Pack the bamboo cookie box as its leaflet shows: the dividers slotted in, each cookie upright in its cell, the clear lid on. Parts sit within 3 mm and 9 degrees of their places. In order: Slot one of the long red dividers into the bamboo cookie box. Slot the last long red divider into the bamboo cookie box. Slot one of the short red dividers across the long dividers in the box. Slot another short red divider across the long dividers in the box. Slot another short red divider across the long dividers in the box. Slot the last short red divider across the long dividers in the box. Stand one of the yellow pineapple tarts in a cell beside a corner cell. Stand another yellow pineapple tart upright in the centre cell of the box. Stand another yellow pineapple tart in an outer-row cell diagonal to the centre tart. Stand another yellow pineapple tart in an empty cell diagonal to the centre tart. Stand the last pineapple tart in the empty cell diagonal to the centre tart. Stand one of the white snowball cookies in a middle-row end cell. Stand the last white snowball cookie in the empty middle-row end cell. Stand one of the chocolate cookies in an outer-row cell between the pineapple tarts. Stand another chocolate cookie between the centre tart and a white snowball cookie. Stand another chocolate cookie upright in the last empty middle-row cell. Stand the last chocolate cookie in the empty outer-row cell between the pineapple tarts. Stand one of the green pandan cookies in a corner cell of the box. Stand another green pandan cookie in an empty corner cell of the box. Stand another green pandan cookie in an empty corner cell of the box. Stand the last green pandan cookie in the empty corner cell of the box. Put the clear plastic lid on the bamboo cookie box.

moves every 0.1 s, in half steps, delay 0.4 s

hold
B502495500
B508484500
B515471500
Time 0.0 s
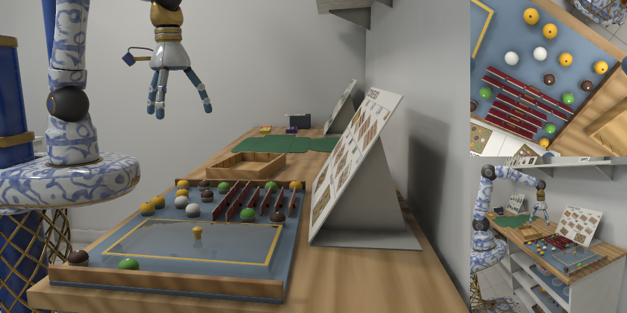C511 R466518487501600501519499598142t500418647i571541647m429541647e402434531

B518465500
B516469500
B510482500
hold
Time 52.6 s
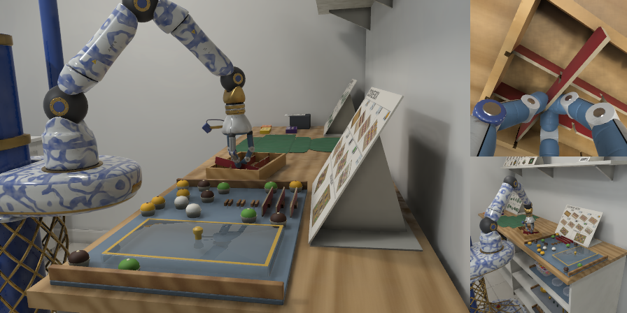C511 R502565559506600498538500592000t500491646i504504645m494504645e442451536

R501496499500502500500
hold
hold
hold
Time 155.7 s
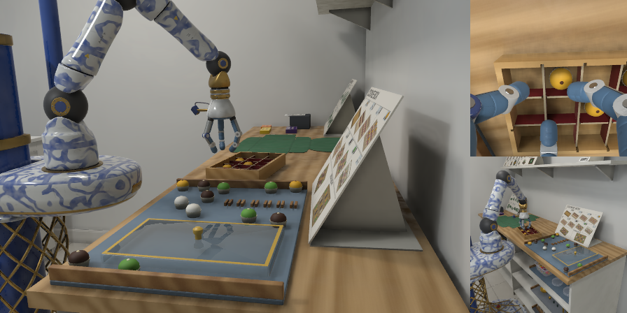C511 R490553563503600500584498554042t500471647i525515646m475515647e428441537

R477498460500538500500
R475498459500538500500
R477498457499538501500
R477500460499536501500
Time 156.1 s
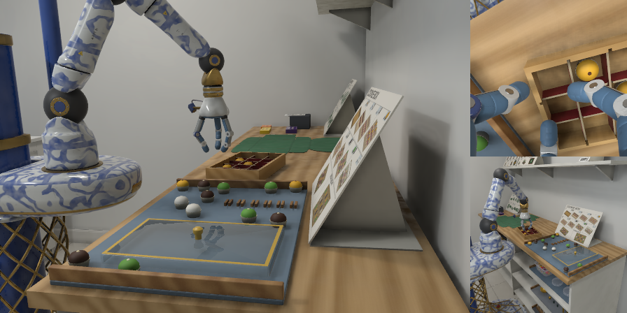C511 R485552555502600500595498530042t500471647i525515646m475515647e423438535

R477500460500538500500
R477500460500538500500
R478500459500536500500
R480502460500536500500
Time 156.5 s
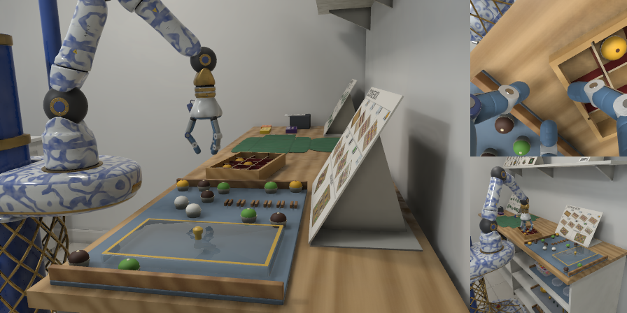C511 R480551546502600499600498503042t500471647i525515646m475515647e418436533

R478500459499538501500
R478500459499538501500
R478500459500538500500
R477500460500538500500
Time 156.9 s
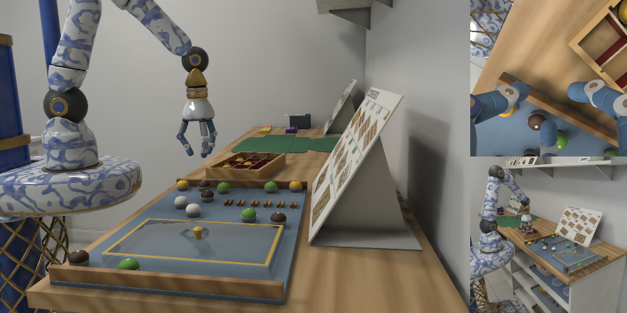C511 R476552537502600499597498476042t500471647i525515646m475515647e413435531

R477500460500536500500
R480514460499534501500
R481530461499530501500
R486542471500520500500
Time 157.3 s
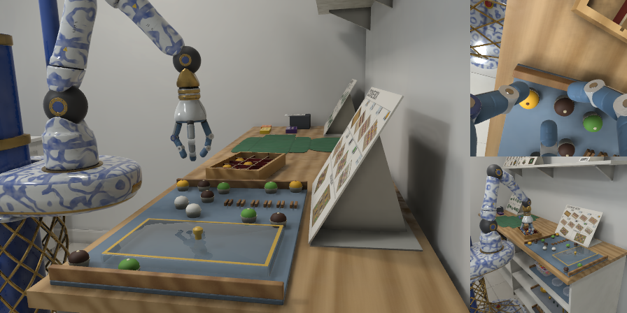C511 R471552528501600499587498450042t500471647i525515646m475515647e410434530

R491544483500508500500
R494536492
R498524496
R500512497
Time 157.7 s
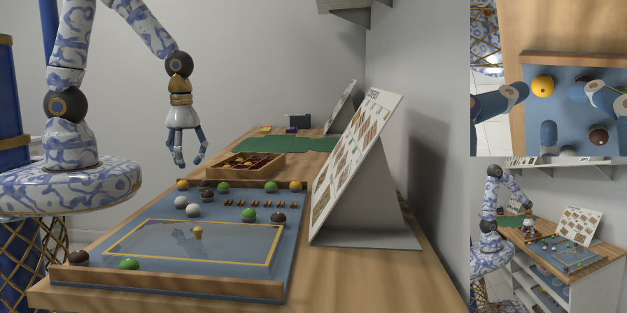C511 R467557520501600499574498433042t500471647i525515646m475515647e411434528

R500504500
hold
hold
R496504502
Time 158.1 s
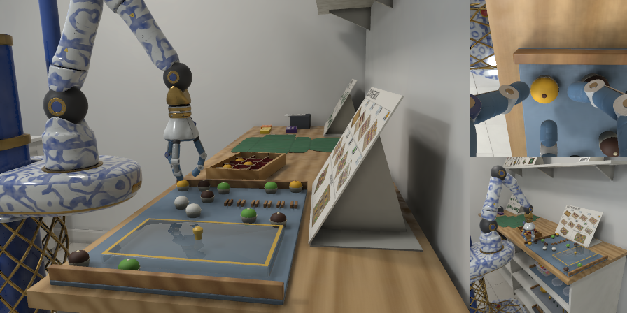C511 R466563519500600499574499433042t500471647i525515646m475515647e416436528

R493508502
R493514502
R497518500
R500518500
R501516501
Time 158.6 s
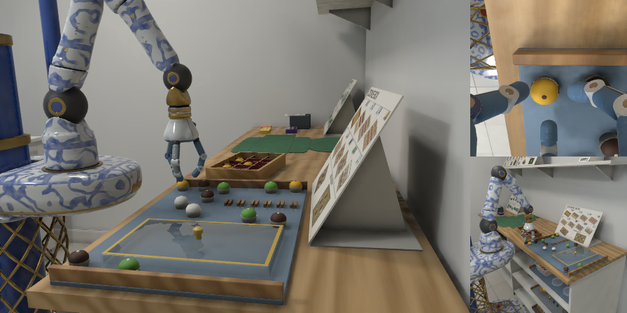C511 R466564519501600498574499433042t500471647i525515646m475515647e416436528

R500514500
R500510500
hold
hold
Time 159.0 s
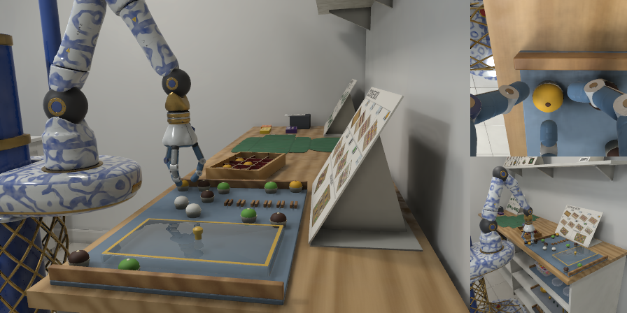C511 R465567520500600498574499433042t500471647i525515646m475515647e420437527

hold
R500500500t500505500i497498500m504497500
hold
Rt500505500i497498500m504497500
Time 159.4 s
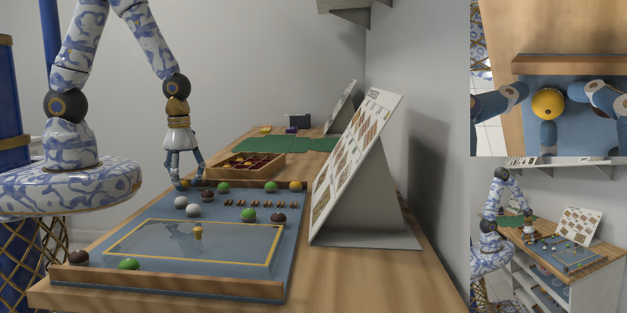C511 R466569520500600498574499433042t500471647i525515646m475515647e421437527

Rt500505500i497498500m504498500
Rt500505500i497498500m504498500
Rt500505500i497498501m504498500
Rt500501499i499500500m501499499
Rt500504498i495497498m505497497
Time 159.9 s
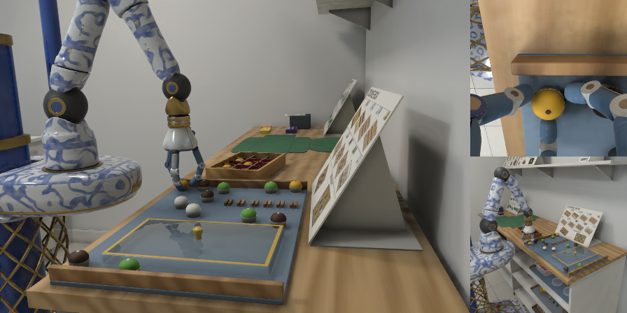C511 R466569520500600498574499433032t500477647i522513646m479512647e421438527

Rt500507497i492495496m509495496
hold
hold
R500494500
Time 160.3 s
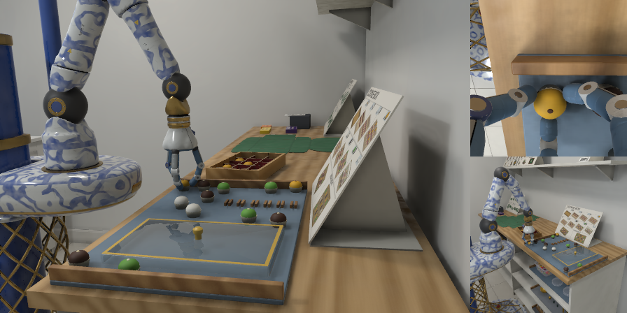C511 R466569520501600498574499433029t500478647i521512647m481511646e421437527

R500486500m507495497
R500476500
R503466503
R510458509
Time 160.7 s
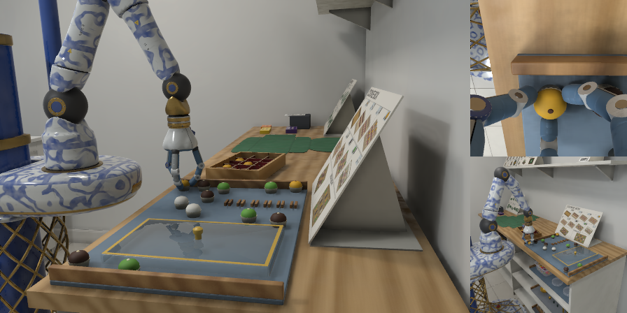C511 R466569520501600498574499433028t500479646i520511646m482511646e420437527

R521452519
R533452532
R543458545500496500500
R554474557500492500500
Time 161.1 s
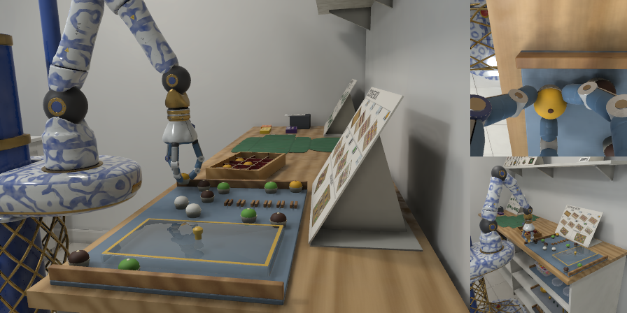C511 R466562520501600498574498433028t500479647i520511646m481511646e415435528

R561488563500490500500
R566496567500490500500
R567500566501488499500
R566498565501488499500
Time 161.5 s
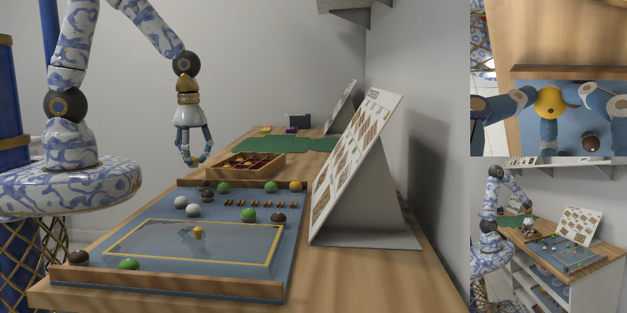C511 R475554529501600498576498435027t500479646i520511646m481511646e414435531

R564496563501488499500
R563498562501490499500
R563502562501488499500
R561502563501488499500
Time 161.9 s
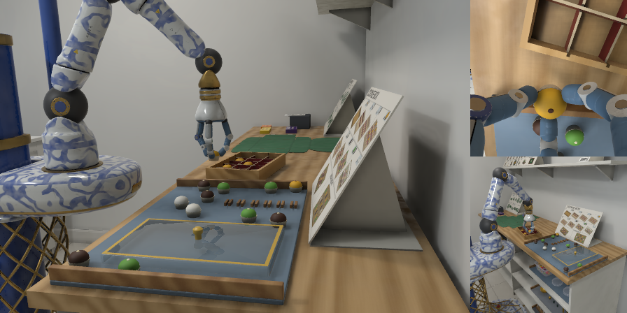C511 R489553543501600498581498441027t500479646i520511646m481511646e425439535

R560500565501488499500
R563498565501488499500
R566498565501488499500i492497497
R567498566501490499500
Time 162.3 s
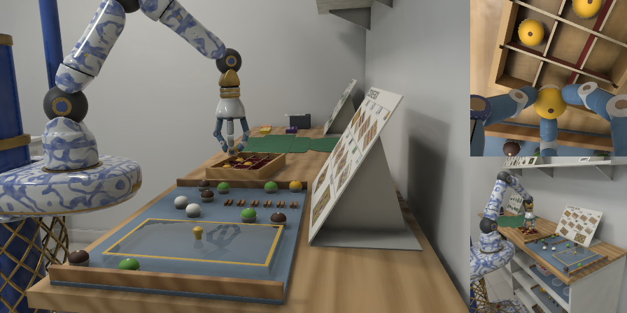C511 R502553556500600498585499448027t500479646i520511646m481511646e435446540

R564500566501490499500
R558506561500490497500
R552514553500490497500
R537530536
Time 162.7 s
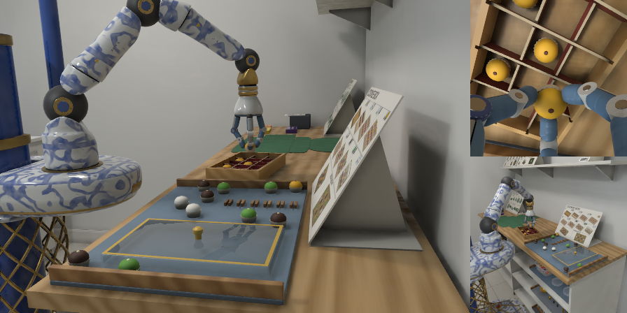C511 R516553570500600499589499455027t500480646i520512646m481511646e445455546

R521546522501496499500
R510546509
R507536504
R504524501
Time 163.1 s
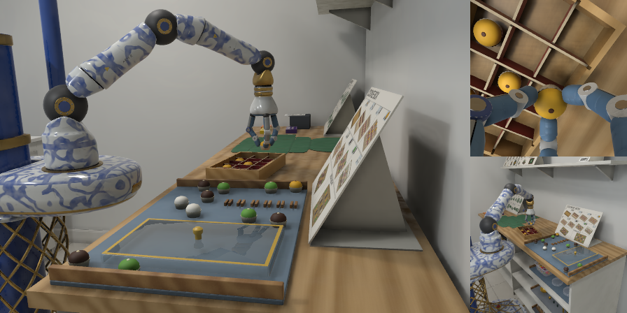C511 R526556581501600498592499461027t500480646i520512646m481511646e453467552

R503516500
R499508499i493495497
hold
hold
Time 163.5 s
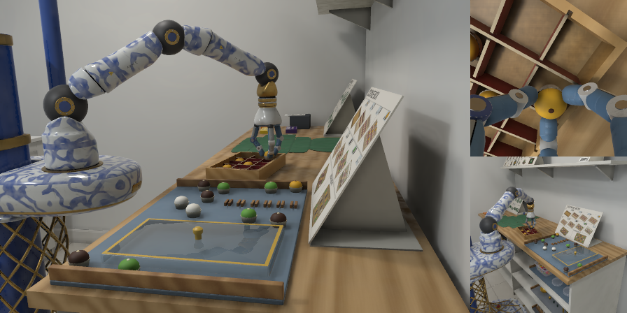C511 R528564583501600499592498462027t500480646i520512646m481511646e456472554

hold
R499502499t500505498i494496497m506496497
R497502497t500503499i495497498m504497499
R497504497i496498498m503498499
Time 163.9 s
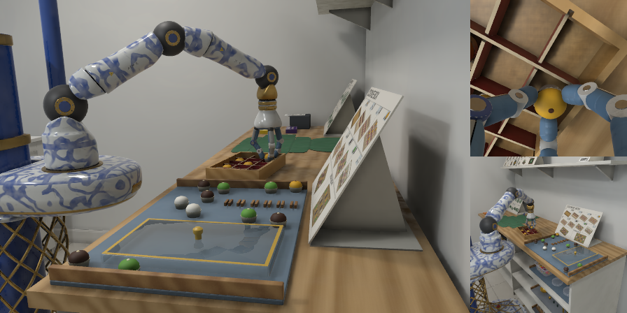C511 R528565583501600499592498462027t500480646i520511646m481511646e456472554

Rt500502499i497499499
R499502501i498499499m503499499
Rt500501499m502499499
Ri499499499
Rm501499499
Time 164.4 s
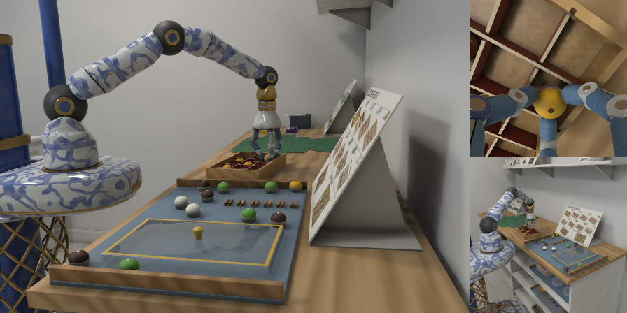C511 R528566582501600499592498462028t500479647i520512646m481511647e456472554

Rt500501500i499499500
Ri499500500m501500500
Rt500499500i500501500m499500500
Ri501501500m499501500
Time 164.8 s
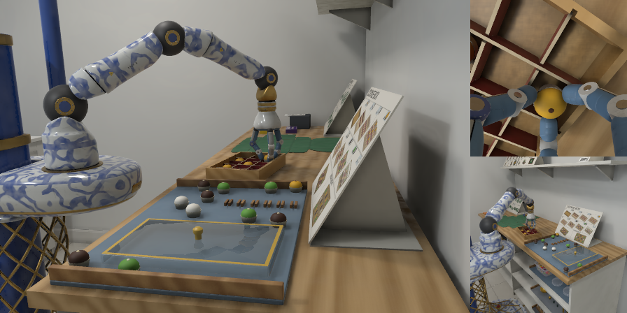C511 R528566583501600499592498462029t500479646i521512646m481511647e456472554

Rt500498500i502501500m498501500
Rt500496500i503501500m497502500
Ri501500500
hold
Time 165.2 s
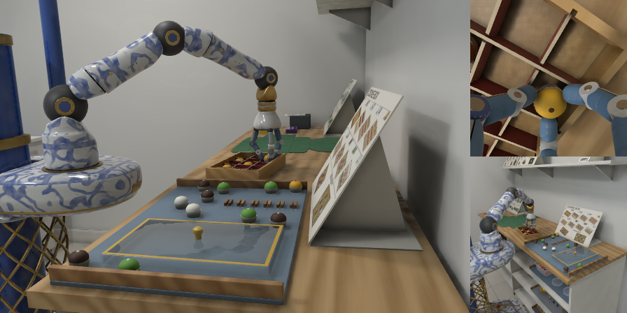C511 R528566583501600499592498462030t500478646i521513646m480511647e456472554

Rt500499500
hold
hold
R499492499
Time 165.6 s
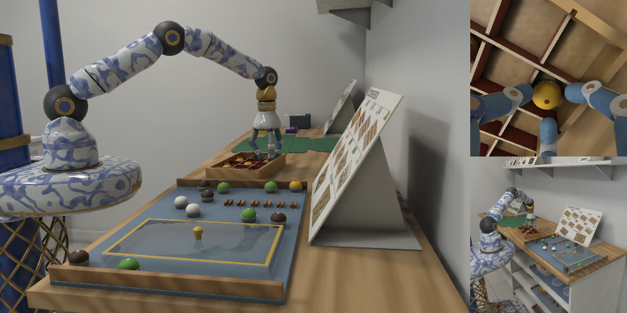C511 R528566583501600499592498462036t500474647i523513646m477513647e456472554

R499484499
R499474499
R500468500
R500472500
R500482500
hold
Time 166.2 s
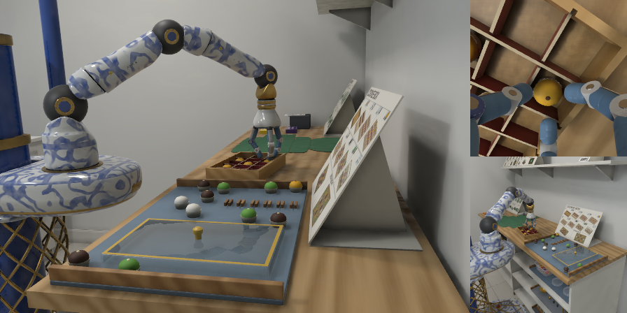C511 R527563582501600499592498462036t500474647i522513646m477513647e455471553

R500496500
hold
hold
R500504500t500503500i499499500m502499500
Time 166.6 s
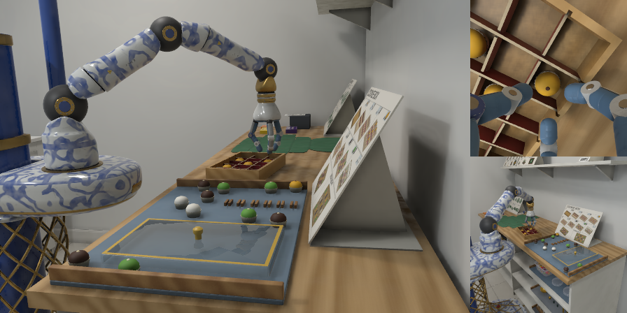C511 R528559583501600499592498462036t500474647i522513646m477513647e455469553

R499508499t500508500i494496500m507496500
R499514499t500504500i498499500m503498500
R500520500t500504498i494497498m506496497
R500522500t500502500i499500500m502499500
R500520500t500504501i497498501m503498501
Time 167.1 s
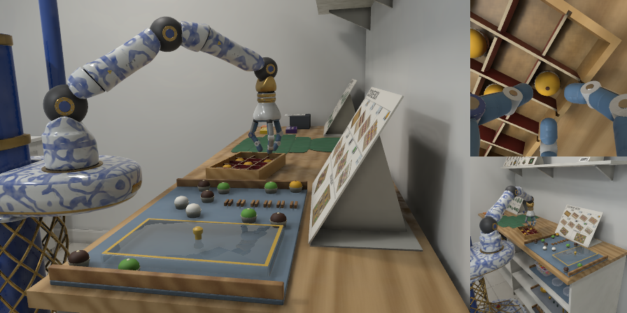C511 R527559583501600499592498462032t500477647i521512646m479512647e455469553

R500516500
R501512501t500503500i497498500m503498500
Rt500502499m503498499
Rt500506498i494496497m507496497
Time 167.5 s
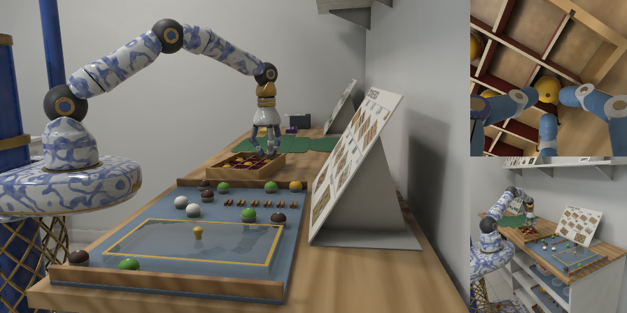C511 R527564582501600499592498462023t500481646i518510646m483510646e456471554

Rt500501500i499500500m501499500
Rt500503499i496498498m504498498
R499500499t500497501i501501501m498502501
R499502499
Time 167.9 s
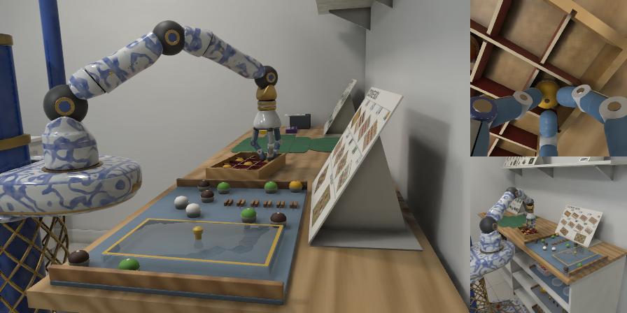C511 R528565583501600499592498462014t500485646i514508646m487507646e456472554

R497504497
R499504499
R499502499i500500501
R500502500
R500502500
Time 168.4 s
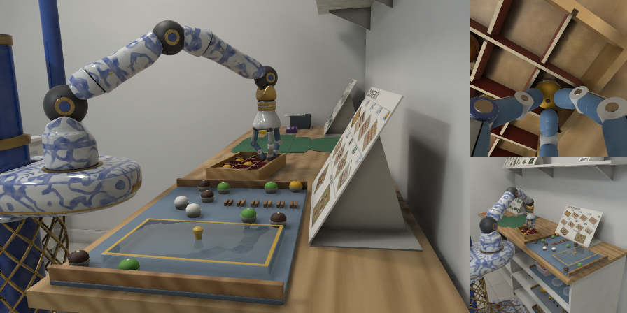C511 R527566582501600499592498462014t500484647i513508646m487508646e456472554

hold
hold
hold
R501502499i501500500
R503502500
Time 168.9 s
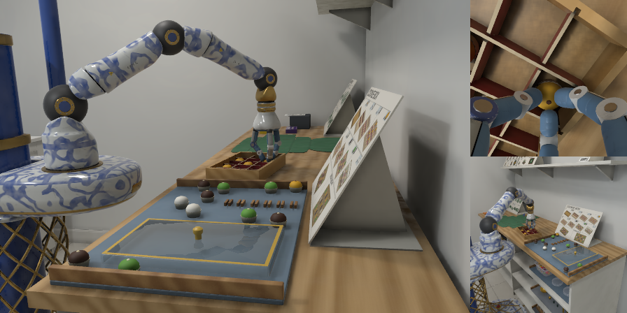C511 R527566582501600499592498462015t500484647i513508647m487508646e456472554

R504502501
R504502501
R503502500t500501500i501501501
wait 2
R500498500i500501500m499500501
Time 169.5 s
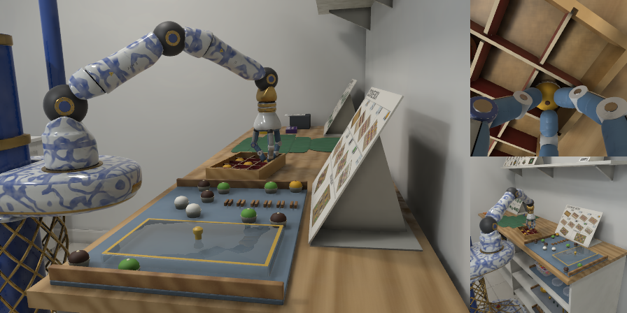C511 R528566583501600499592498462015t500484647i514507646m487508646e457473554

R500492500
R500486500
R501478499i499499500
R501476499
R499478499
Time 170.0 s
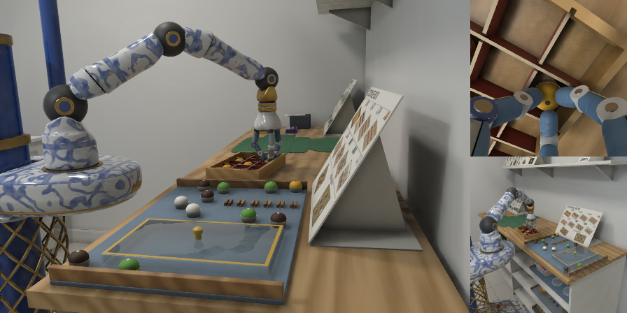C511 R528566583501600499592498462016t500485647i514508647m486508647e456473554

R499484499
R500488500
hold
hold
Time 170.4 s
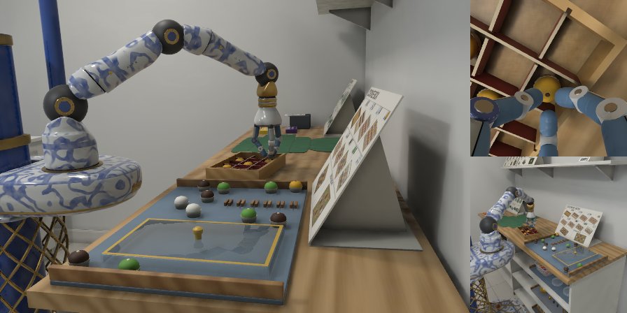C511 R528562582501600499592498462015t500485647i513508647m486508647e455471553

hold
R500492494
R501482487
R503470476
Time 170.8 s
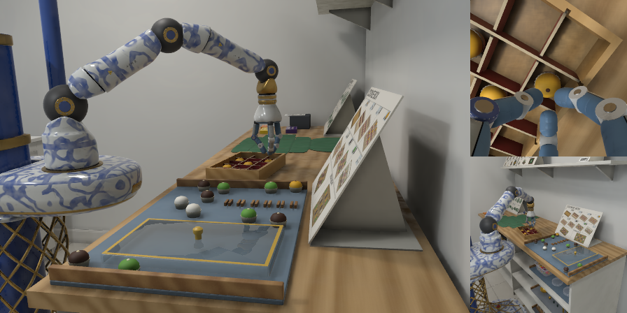C511 R528560582501600499592498462015t500485647i513508647m486508647e455470553

R505466464499502501500
R509466446499506501500
R512472424500508500500
R514484410500512500500
R515496403500514500500
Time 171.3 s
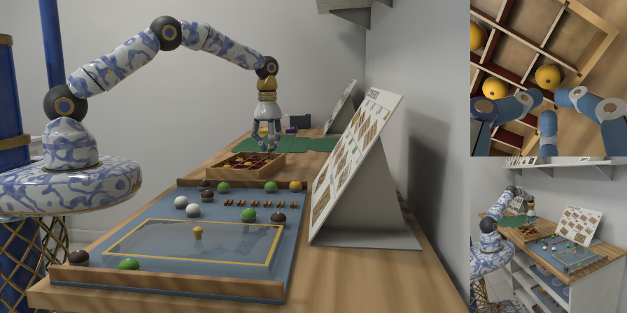C511 R528556579501600499592498461015t500485647i513508647m486508647e454468551

R516502401500514500500
R518500400500514500500
R516498401500514500500
R515500403499514501500
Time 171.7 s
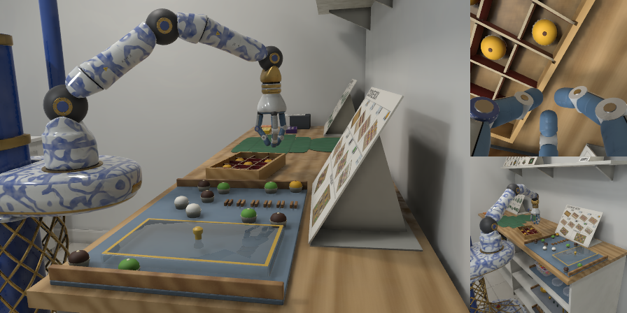C511 R531551562501600499589498455015t500485647i513508647m486508647e454465543

R513500402499514501500
R515500400500514500500
R513498402499516499500
R512500406499514499500
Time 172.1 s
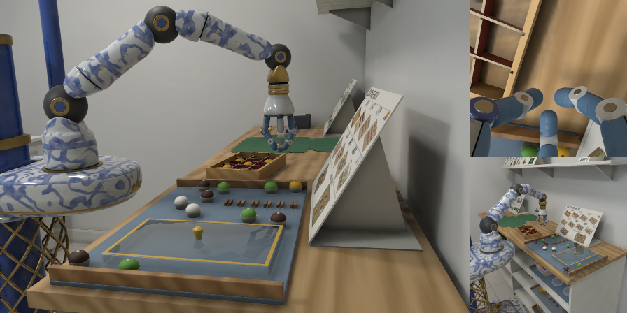C511 R534551542501600499584499446015t500485647i513508647m486508647e456465534

R513512414500512500500
R513528426500510500500
R510542450
R506546473499504499500
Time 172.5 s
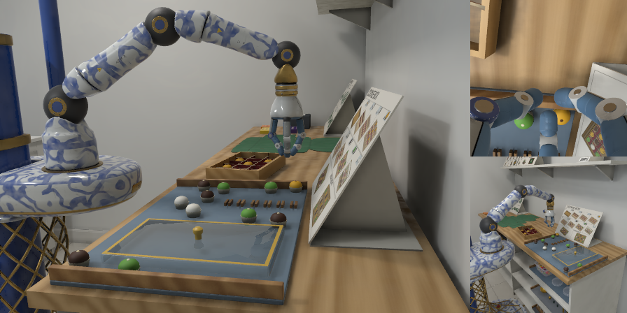C511 R537551521501600498578499437015t500485647i513508647m486508647e458468525

R502538489
R503526494
hold
hold
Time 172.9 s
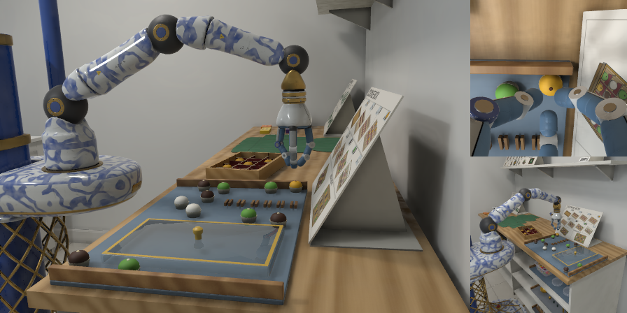C511 R540558507500600499574499433015t500485647i513508647m486508647e461475520

hold
R497504503
R495510506
R497512506
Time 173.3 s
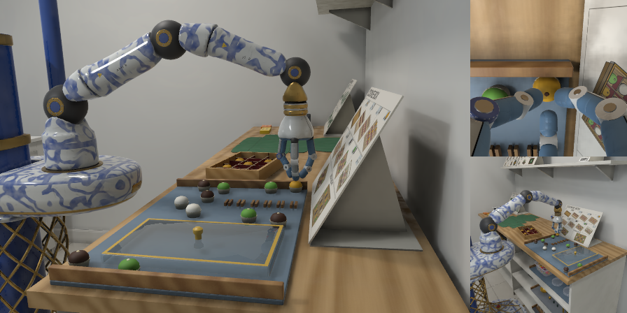C511 R540562506501600498574498432015t500485647i513508647m486508647e462476519

R500510503
R500506500
hold
hold
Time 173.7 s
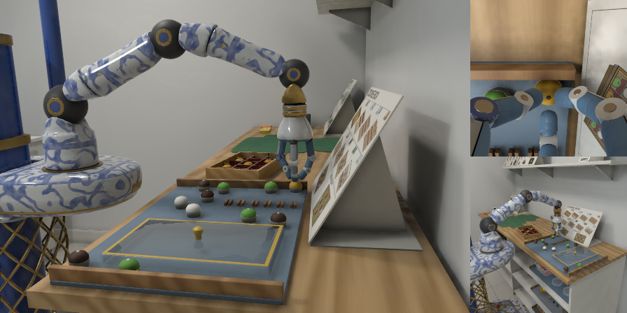C511 R539564507501600498574498432015t500485647i513508647m486508647e462476520

R500500500
hold
hold
R500502500
R500504500
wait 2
R497502497m501500499
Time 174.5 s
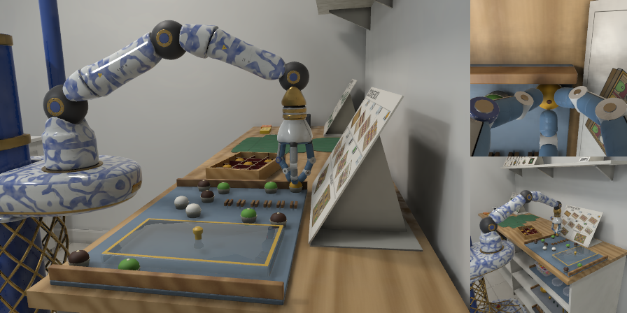C511 R539565507501600498574498432015t500485647i513508647m486508647e462476520

R497502494
R497502489
R498502487t500499500m500499500
R497500489i500501499
R497500492
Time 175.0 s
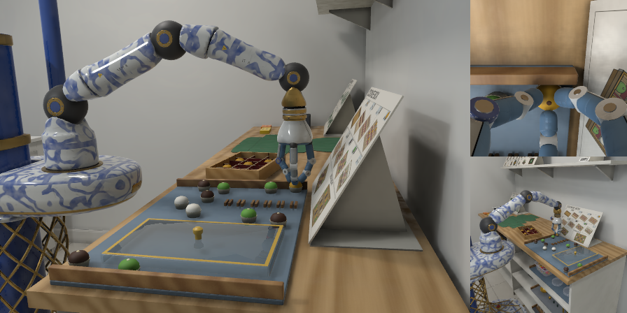C511 R539566507501600498574498432015t500485647i513507647m486508647e462476519

hold
hold
Rm500501500
hold
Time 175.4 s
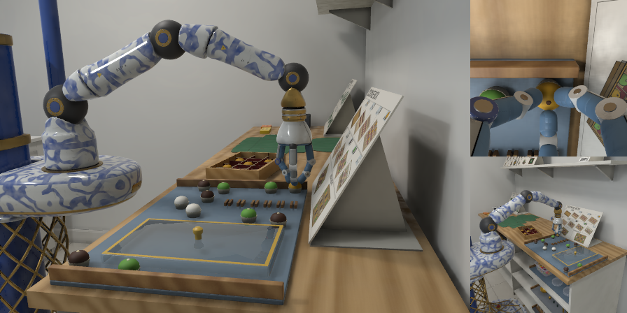C511 R539566505501600498574498432015t500484647i514507647m486507646e461476518

Rt500497500i503502501m497502500
Rt500490499i508504500m492505500
R500498500t500485499i511506500m488507500
R500496500t500490500i509505500
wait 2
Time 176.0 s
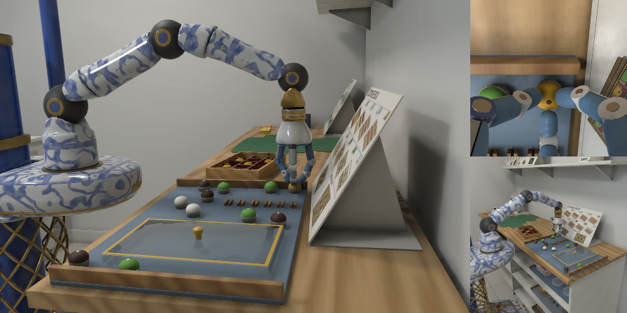C511 R539566504501600498574498432022t500480646i516509646m484509646e462476518

hold
R500504500
R500508500
R499512499
